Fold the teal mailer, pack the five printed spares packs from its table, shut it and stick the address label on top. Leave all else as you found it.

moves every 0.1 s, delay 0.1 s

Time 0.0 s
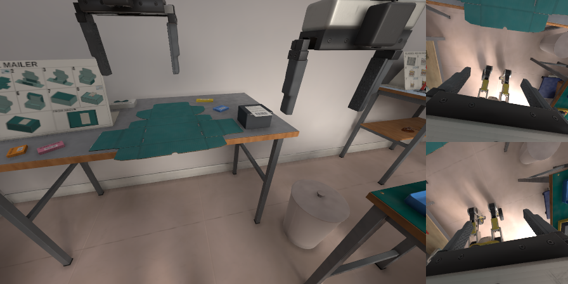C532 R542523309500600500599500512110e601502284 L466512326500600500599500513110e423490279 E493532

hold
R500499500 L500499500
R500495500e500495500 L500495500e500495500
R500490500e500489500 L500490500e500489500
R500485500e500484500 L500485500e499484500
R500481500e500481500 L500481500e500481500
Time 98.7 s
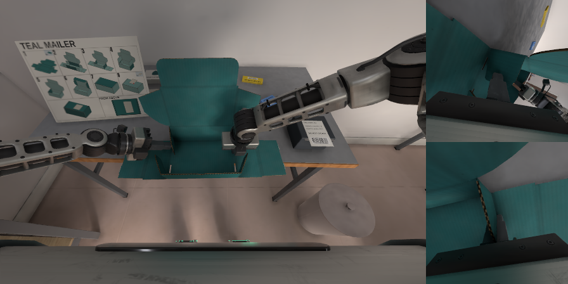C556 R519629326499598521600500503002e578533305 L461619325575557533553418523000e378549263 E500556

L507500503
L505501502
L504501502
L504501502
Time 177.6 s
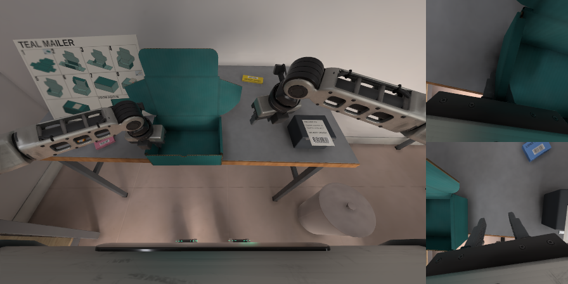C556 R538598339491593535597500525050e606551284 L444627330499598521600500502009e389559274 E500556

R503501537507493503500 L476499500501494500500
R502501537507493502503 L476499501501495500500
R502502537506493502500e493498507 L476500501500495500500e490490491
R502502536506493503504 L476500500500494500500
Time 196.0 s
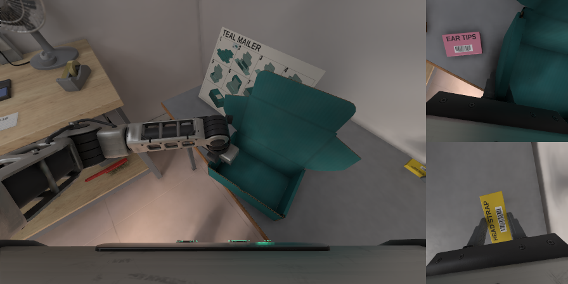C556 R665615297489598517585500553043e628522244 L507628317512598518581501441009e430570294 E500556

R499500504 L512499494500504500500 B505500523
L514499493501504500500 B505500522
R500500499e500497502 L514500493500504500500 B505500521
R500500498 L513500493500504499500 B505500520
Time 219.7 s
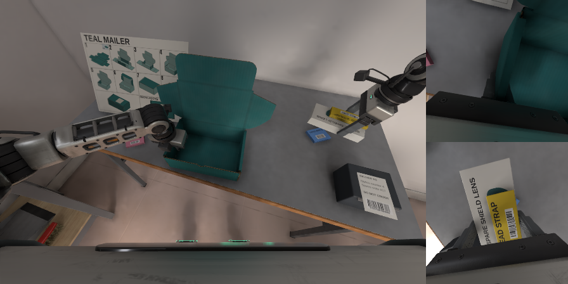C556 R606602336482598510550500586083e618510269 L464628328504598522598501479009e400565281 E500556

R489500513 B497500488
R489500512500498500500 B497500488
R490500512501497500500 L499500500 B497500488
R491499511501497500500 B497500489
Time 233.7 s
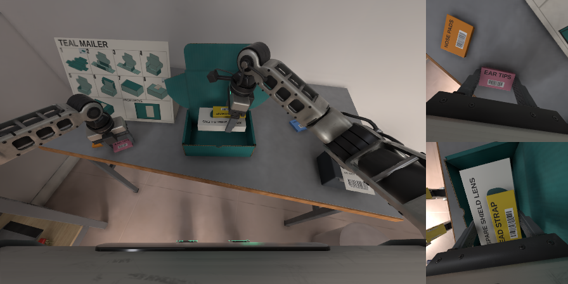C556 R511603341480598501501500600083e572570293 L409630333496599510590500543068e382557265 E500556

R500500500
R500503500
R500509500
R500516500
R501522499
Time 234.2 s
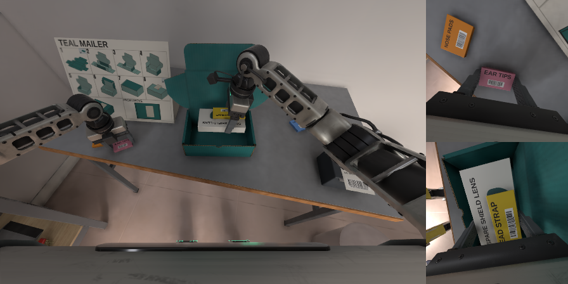C556 R511605341480598501501500600083e572570293 L409630333496599510590500543068e382557265 E500556

R501526499
R501527500
R499527500
R498527500
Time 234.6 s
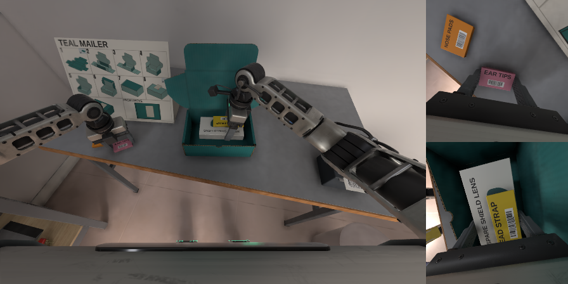C556 R511616341480598500501500600083e572574290 L409630333496599510590500543068e382557265 E500556

R498524499
R499518500
R500511501
R500505500
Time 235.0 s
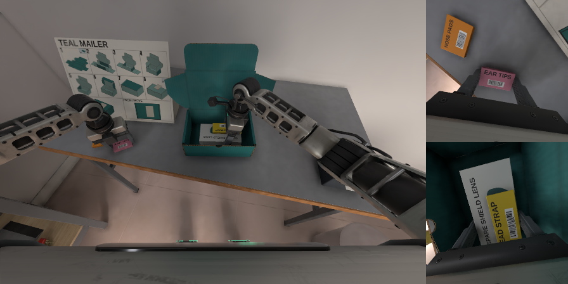C556 R511625341480598501501500600083e571576288 L409630333496599510590500543068e382557265 E500556

hold
hold
hold
R500501501
R500502501
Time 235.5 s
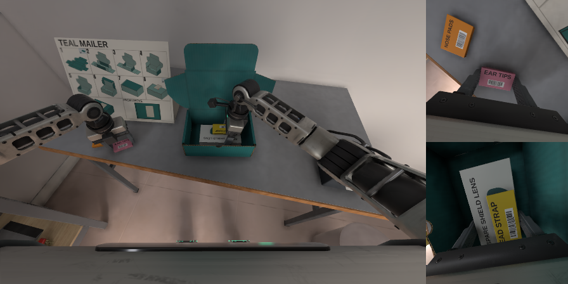C556 R511626341480598501501500600083e571577288 L409630333496599510590500543068e382557265 E500556

R500504500
R500504500
R500503500
hold
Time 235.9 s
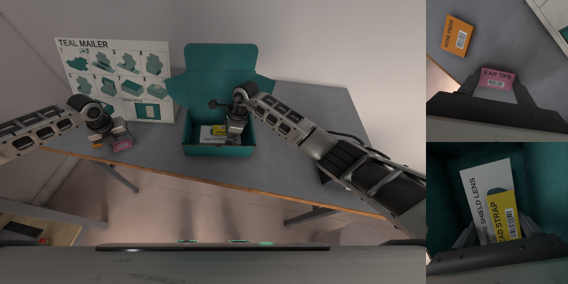C556 R511628341480598501501500600083e571577288 L409630333496599510590500543068e382557265 E500556

R500501500
hold
hold
R500500500500500501514
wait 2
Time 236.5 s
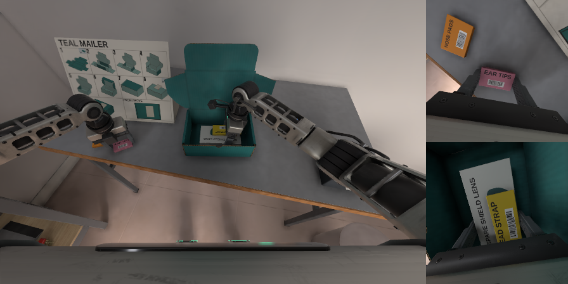C556 R511628341480598500501500600092e571577288 L409630333496599510590500543068e382557265 E500556

hold
hold
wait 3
R501492500
R502484500
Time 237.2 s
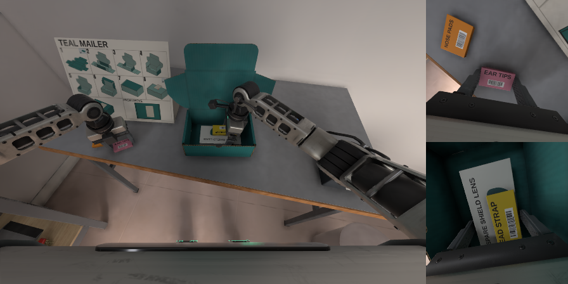C556 R511628341479598500501500600097e571577288 L409630333496599510590500543068e382557265 E500556

R502480500
R502481499
R502481499
R502482499e501498503
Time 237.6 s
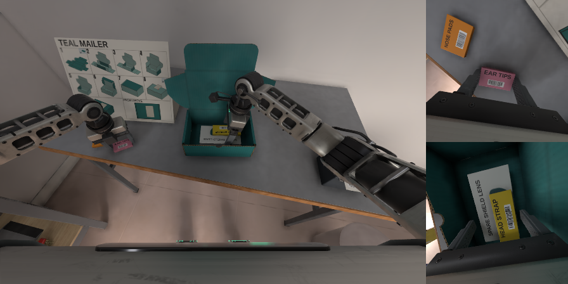C556 R512620341479598500501500600097e573575289 L409630333496599510590500543068e382557265 E500556

R501489499
hold
hold
hold
R501490499 L501492500
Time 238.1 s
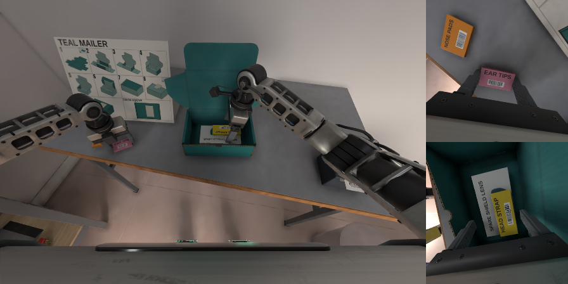C556 R512615341479598500501500600097e573574289 L409630333496599510590500543068e382556265 E500556

R503480499 L503483499
R507470499 L507474499500501500500
R513467498 L513471500500502500500
R526474497 L523475500500504500500
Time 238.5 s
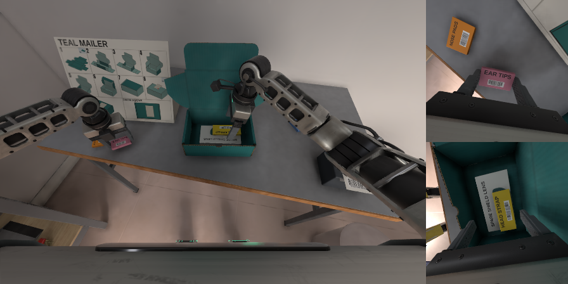C556 R513608340479598500501500600097e575572291 L411623333496599510591500542068e381554264 E500556

R539487497 L531481499499505500500
R546495499 L535483500499506500500
R547496501 L535484501500506500500e510501517
R547496501 L535486501500507500500
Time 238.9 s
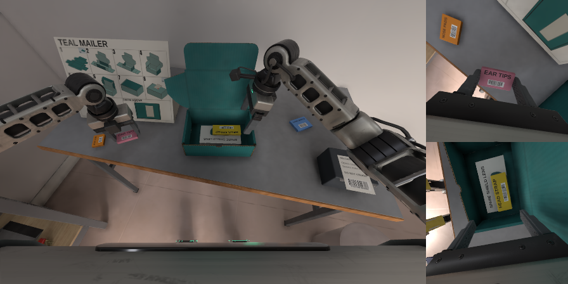C556 R528600339479598501501500600097e585569288 L422614333496599510593500536068e383554269 E500556

R547496500 L535486501500507500500
R546498500 L536485501500506500500
R545499500 L536485501500506500500
R546500501500502499500 L536486501500506500500
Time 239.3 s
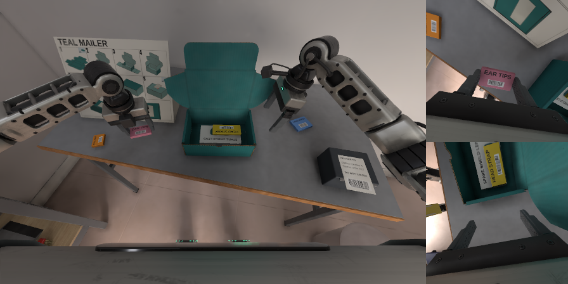C556 R548598340479598501501500600097e597566282 L438607333497599510596500527068e389555276 E500556

R547501502500504499500 L536487502500506500500
R546501503500505500500 L536491502500506500500
R546500503500505500500 L537496502500505500500
R546500504500504500500 L538499501500505500500
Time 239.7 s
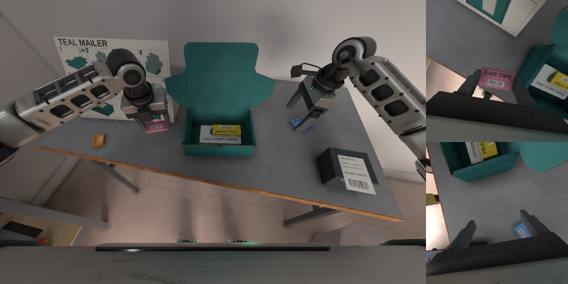C556 R568599340479598501506500600097e606562275 L453602334498599511598500518068e397557285 E500556

R545500504500504500500 L539499500500505499500e526501517
R536500503500504500500e506495494 L538499500500505499500
R525500502500503499500 L538499500500505500500
R512501501 L538499500500505500500
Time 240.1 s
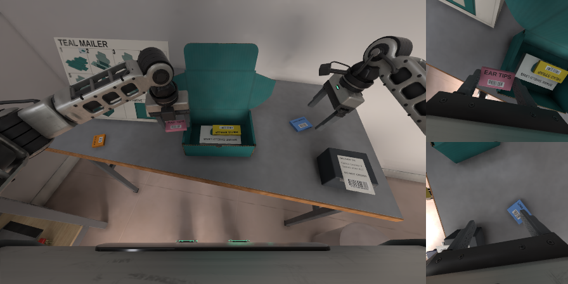C556 R586599342479598503512500599097e611559271 L470602334499599510599500511068e409558292 E500556

L539499500500505500500
R500500500500500500500 L539500500500505500500
L539501501501505500500
L538503501501504499500
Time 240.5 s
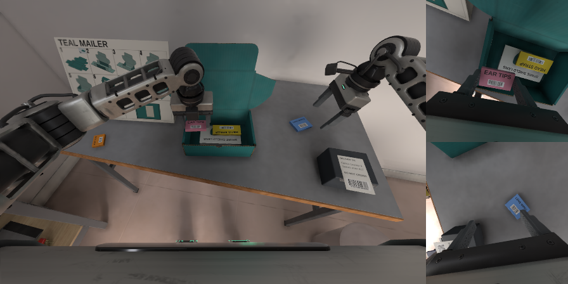C556 R589599342480598503513500599097e612559271 L486602334499599510600500503068e423559298 E500556

L537506500500503499500
L535511500
L533515500
L527514499
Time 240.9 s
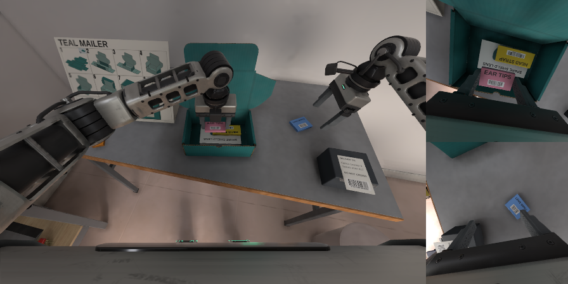C556 R589599342480598503513500599097e612559271 L502604335500599510600500499068e437560301 E500556

L519510499
L510506500
hold
hold
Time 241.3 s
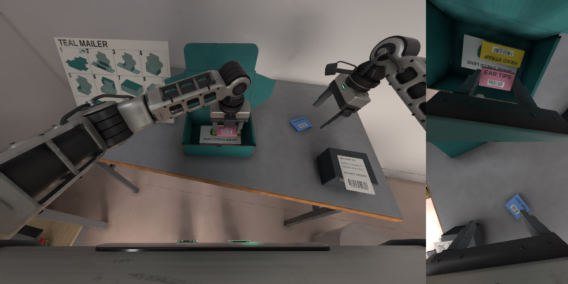C556 R589599342480598503513500599097e612559271 L511609334500599510600500499068e445561301 E500556

hold
L500504500
L501509499
L501515499e501502499
L501518500
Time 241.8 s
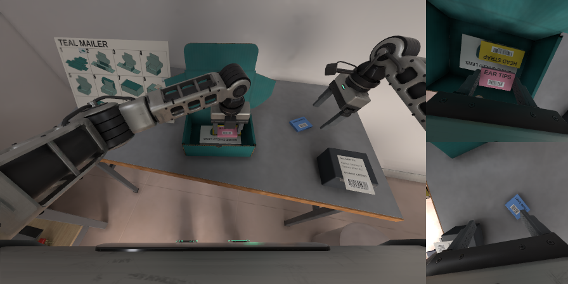C556 R589599342480598503513500599097e612559271 L511611334501599510600500499068e445562300 E500556

L501519501
L502518500
L502515500
L502511500
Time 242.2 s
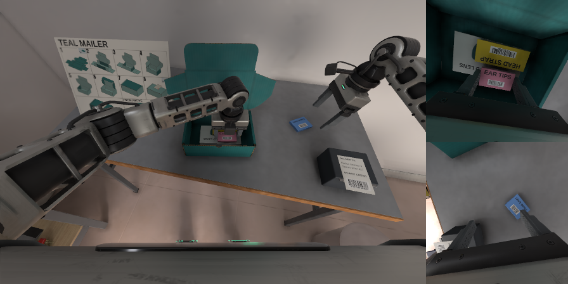C556 R589599342480598503513500599097e612559271 L511619334500599510600500499068e446564299 E500556

L501506500
hold
hold
hold
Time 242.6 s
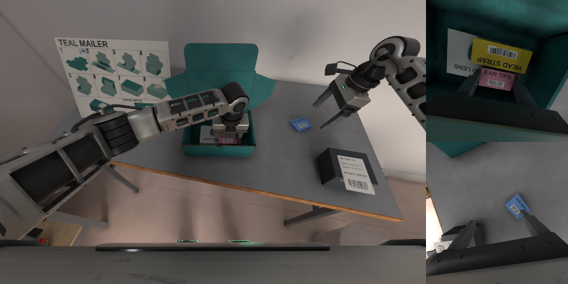C556 R589599342480598503513500599097e612559271 L512622334501599511600500499068e447565298 E500556

L500500500500500500514
L500500500500500500511
hold
hold
hold
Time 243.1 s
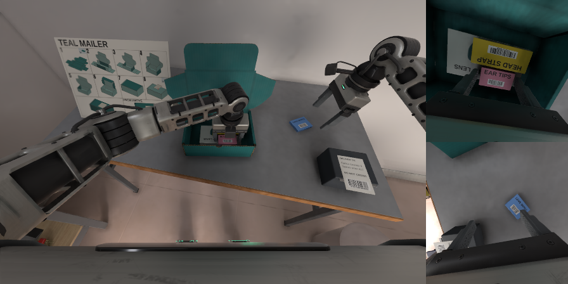C556 R589599342480598503513500599097e612559271 L512622334501599511600500499079e447565298 E500556

hold
L499495500
L499486499
L498474498
L498463496
L493461495500500501503
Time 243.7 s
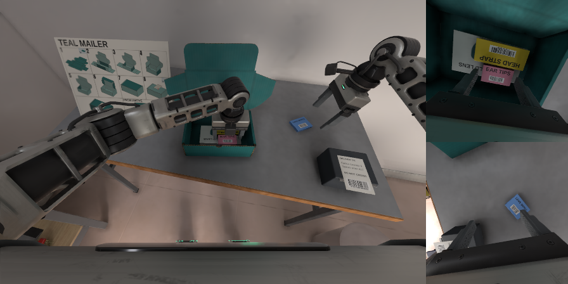C556 R589599342480598503513500599097e612559271 L512616334501599511600500499079e445564299 E500556

L483468496500499501500
L472481498500498500494
R500500500 L462492500500498500500e464497498
L456498501500498500500
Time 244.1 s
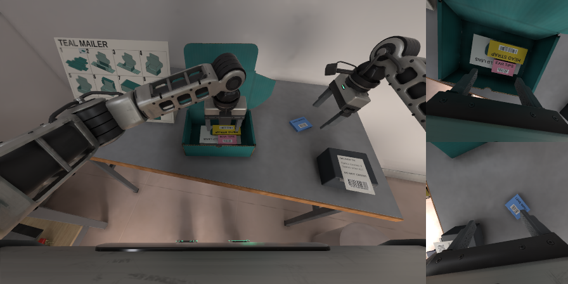C556 R589599342480598503513500599097e611559271 L505603332500599511600500500076e438560301 E500556

L454499500500498500500
L454500499500497500497
L454499500
L454499500500498501497
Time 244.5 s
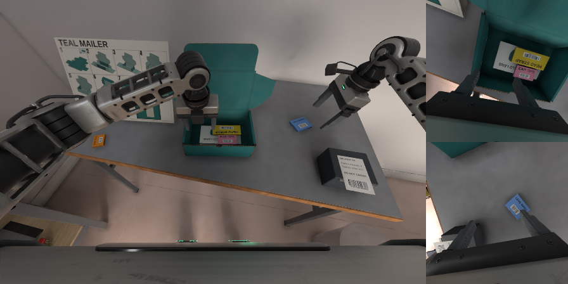C556 R589599342480598503513500599097e612559271 L485602332500599512600499504073e421560297 E500556

L454498500500497501500
L454500500500497500500
L454501500500497500500
L454503500501496500500e467491479
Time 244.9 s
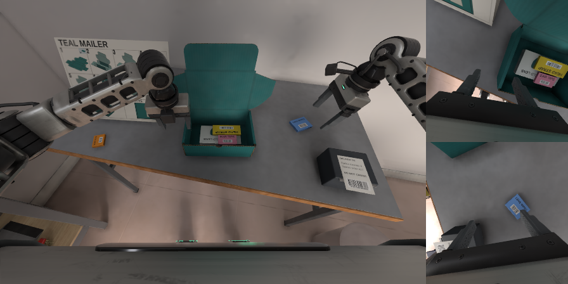C556 R589599342480598503513500599097e612559271 L466602332499599512600500507070e405559290 E500556

L454504501501495500500
L454505501500495501497
L454504501500496501507
L454503500500496500500
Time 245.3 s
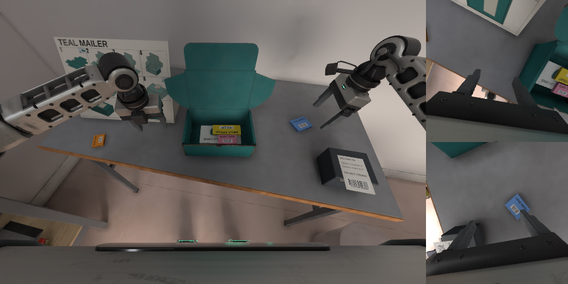C556 R589599342480598503513500599097e612559271 L446603332498599513599500514067e391555280 E500556

L453502499500495500500
L453502499501495500500
L454503500501495500500
L455505502500496500497
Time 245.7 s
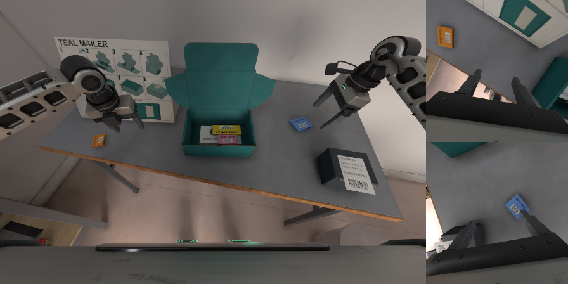C556 R589599342480598503513500599097e612559271 L426604332498599513598500520067e382551269 E500556

L456509503500497501507
L457513504
L457516505
L458518505
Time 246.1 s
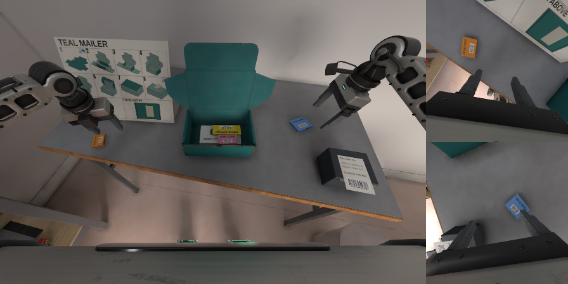C556 R589599342480598503513500599097e612559271 L407608333497599513597500525064e377547261 E500556

L459520505
L464518504e498498497
L472513503
L482507503
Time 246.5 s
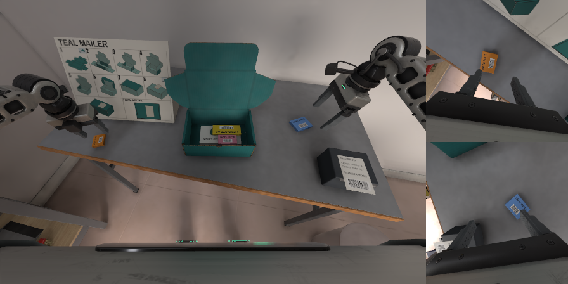C556 R589599342480598503513500599097e612559271 L390616335497599513597500525064e376547259 E500556

L492503502
hold
hold
hold
R499500500
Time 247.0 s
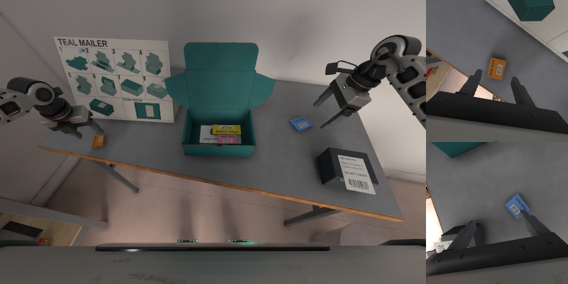C556 R589599342480598503513500599097e612559271 L385617336496599514597500525064e376547259 E500556

R497500501501499502500
R492500503503498505500
R485499505505496508500e501500497
R479496507508495511500
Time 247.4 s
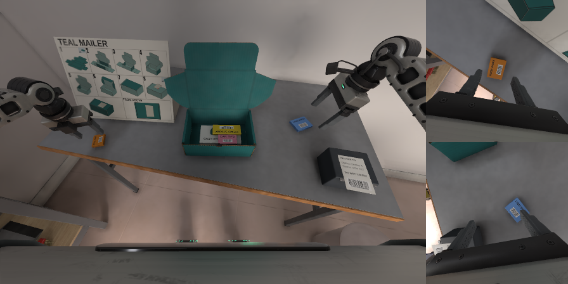C556 R587599343475597505511498599097e612559270 L385617336496599514597500525064e376547259 E500556

R474493509510494514500e502502494
R470490511512494517500
R466485512515494520500e503503492
R464479513517495523500e504502490
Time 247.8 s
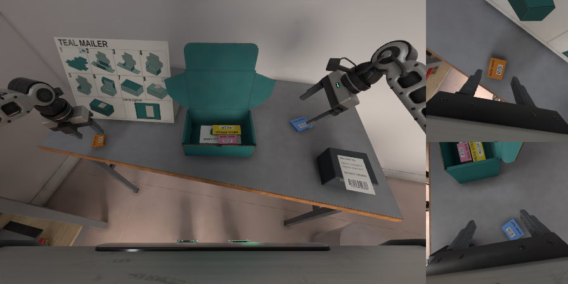C556 R575595347453587516504484599097e612561268 L385618336496599514597500525064e376547259 E500556

R465471513518497525500e504503489
R467464515520500526500e504504488
R472457516521503527500e504504488
R480451517521507528500e504504487
